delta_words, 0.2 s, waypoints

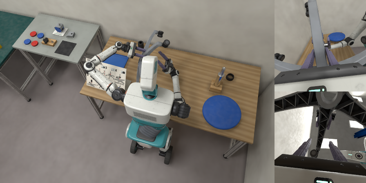R 53 1406 1129, -55 -83 13, -26 3 -96, 80. L -38 1401 1150, 91 39 -12, -16 8 -98, 45. Base. Camera 1806, -8 87 50, 100 9 0

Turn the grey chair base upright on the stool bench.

R right 25 down 9 near 8 tipnear 3 cw 5 tipright 5 L near 1 tipaway 0 close 10
